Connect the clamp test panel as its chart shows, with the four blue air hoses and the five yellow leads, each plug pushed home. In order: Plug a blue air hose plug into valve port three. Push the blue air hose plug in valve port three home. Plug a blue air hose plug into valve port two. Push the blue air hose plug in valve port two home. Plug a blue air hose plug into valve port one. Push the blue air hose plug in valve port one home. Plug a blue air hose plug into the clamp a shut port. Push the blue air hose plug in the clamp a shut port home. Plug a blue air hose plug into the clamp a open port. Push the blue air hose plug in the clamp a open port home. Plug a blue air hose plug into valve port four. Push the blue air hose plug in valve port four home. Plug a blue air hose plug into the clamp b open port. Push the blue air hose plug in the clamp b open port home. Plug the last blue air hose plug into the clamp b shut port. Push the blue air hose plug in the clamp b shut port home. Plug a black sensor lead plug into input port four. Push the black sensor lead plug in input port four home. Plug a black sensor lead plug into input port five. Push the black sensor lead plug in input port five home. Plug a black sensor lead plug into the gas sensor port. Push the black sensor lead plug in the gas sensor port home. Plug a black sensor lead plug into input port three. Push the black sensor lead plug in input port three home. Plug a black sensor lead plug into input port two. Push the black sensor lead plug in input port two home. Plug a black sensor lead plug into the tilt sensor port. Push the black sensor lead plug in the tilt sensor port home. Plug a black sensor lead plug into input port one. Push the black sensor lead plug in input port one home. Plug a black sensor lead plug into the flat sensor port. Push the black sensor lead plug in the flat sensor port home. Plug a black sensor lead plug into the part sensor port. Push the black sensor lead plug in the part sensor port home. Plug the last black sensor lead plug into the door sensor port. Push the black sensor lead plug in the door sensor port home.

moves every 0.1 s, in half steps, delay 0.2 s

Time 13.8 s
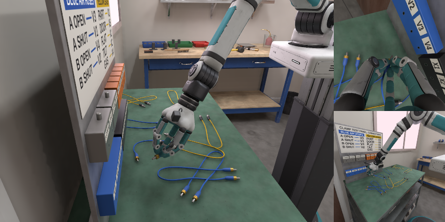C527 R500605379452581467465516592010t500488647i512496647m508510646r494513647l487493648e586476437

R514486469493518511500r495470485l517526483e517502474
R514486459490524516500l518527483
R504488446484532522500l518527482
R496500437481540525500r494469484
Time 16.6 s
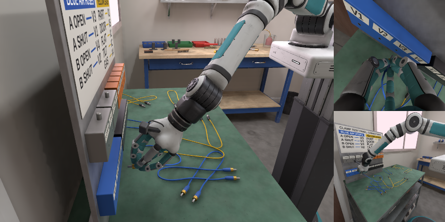C527 R486603364436577493513520597010t500488647i512496647m508510646r494512647l488494647e588495424

R487496503500504503500l523533472
R486496501r495462477
R487494500500502500500
R491496502500502500500
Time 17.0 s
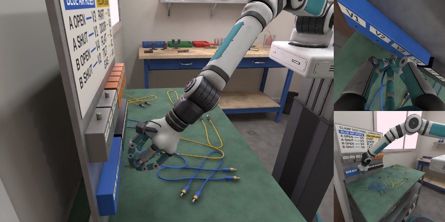C527 R484603364435576494515520597009t500488647i512496647m508510646r495512647l488493647e587496424

R494496502
R497496502l524533472
hold
R500498503l524533471
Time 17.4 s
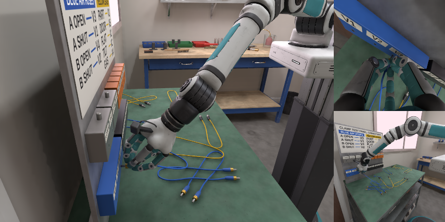C527 R481603364435576495516520597009t500488647i512496647m508510646r495512647l488493647e586499424

R500498503r495462476
R500498503
Rr495461476
R501496502l525533471
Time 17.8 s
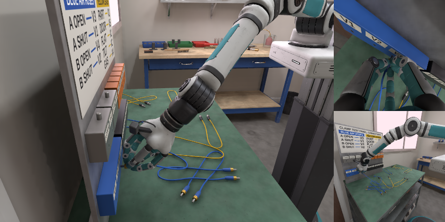C527 R481603364435576495516520597010t500488647i512496647m508510646r495512647l488494647e586499424

hold
Rl525533470
Rr496461476
hold
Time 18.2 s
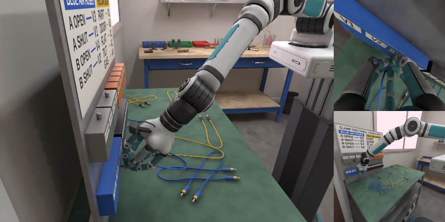C527 R481603364435576495516520597010t500488647i512496647m508510646r495512647l488494647e586500424

hold
Rr496461475
hold
Rl526533469
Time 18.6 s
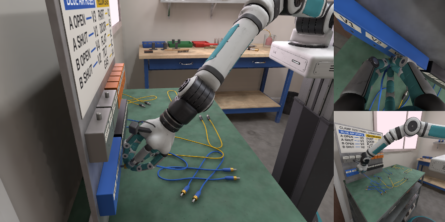C527 R481603364435576495516520597010t500488647i512496647m508510646r495512647l488494647e586500424

R500496503
hold
R498494501r496460475
hold
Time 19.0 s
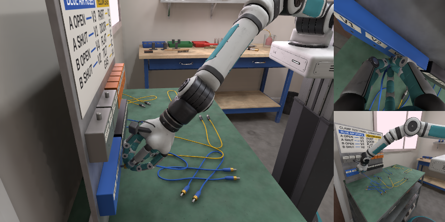C527 R481603364435576495516520597010t500488647i512496647m508510646r495512647l488494647e586500424

R498494501500500503500
R497492502499500506500r497460474
R497492502499500511500
R497492502499500518500
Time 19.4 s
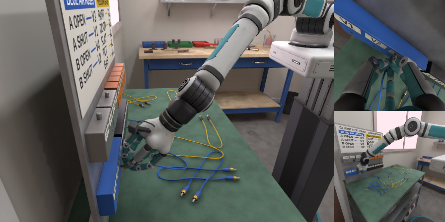C527 R480602363435576495516520597010t500488647i512496647m508510646r495512647l488494647e586500424

R502496503498500524500m499500500
R502496503497500528500
R504496502495500529500
R503496500497500528500
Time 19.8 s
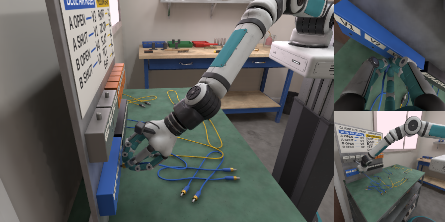C527 R480602364425566494513523596010t500488647i512496647m508510647r495513647l488494647e587499423

R503496500497500522500r497459473
Rr498459473l527533468
R498494501499500506500
hold
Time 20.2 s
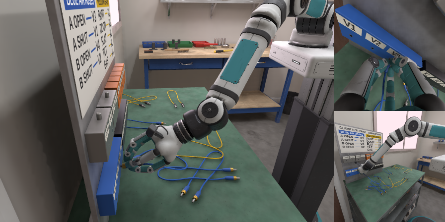C527 R480603364416553493509527596010t500488647i512496647m509510647r495513647l488494647e588500421

Rr498459472
hold
hold
hold
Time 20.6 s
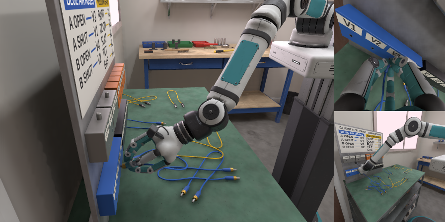C527 R480603364415553493509527596010t500488647i512496647m509510647r495513647l488494647e588501421

Rr499459471
Rt500499500i500501500m499500500r498459472l526533468
R496488501t500497500i502500500m500502500r497461472l523532469
R496484501t500499500i501500500m499500500r498460471l524533469
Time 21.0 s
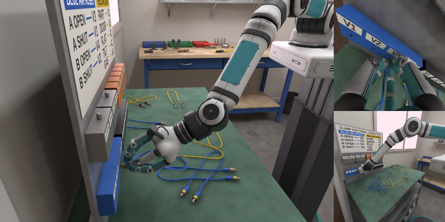C527 R480603364415553493509527596010t500488647i512496647m509510647r495513647l488494647e588501421

R493482501t500497500i503499500m501503500r495463473l521532471
R493484501t500499500i501500500m499501500r495462474l522532471
R491482502t500496500i503499500m501504499r492465475l518531473
R492484503t500498500i501500500m500501500r494463476l521531473
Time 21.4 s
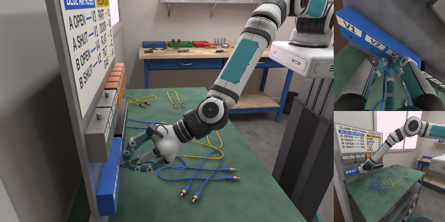C527 R480601363416553493509527596013t500485647i514496647m509511647r495514646l486494647e588500421

R494486502t500497500i503499500m502503500r492466477l518529474
Rt500494500i506498500m504505500r486502503l502505495
Rt500493499i509497500m506508500r488530519l489482508
Ri508497500r490532521l485478511
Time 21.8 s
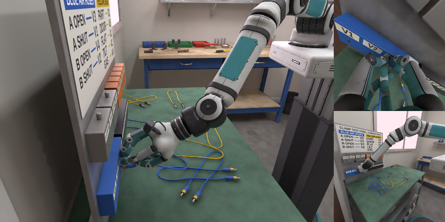C527 R478599363415552493509527596020t500480647i516495647m510514647r496484624l489518635e588500422

Rt500496500r490532518l488476508
Rl493485504
Rr494511505l493490504
Ri502499501l499495501
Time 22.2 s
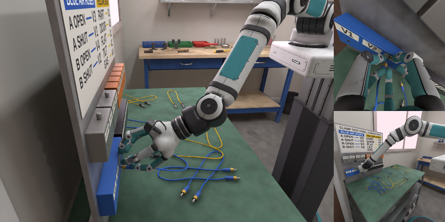C527 R479599364415552493508527596031t500474646i524492646m515521647r488514644l476497645e588500422

R507500505501498502500t500497500i505498501m501502500r499504500l499497500
R514504505501496504500l500499500
R512512503m501502500
R504520502500496503500t500501500i499500500m499499500r500500501l501501500
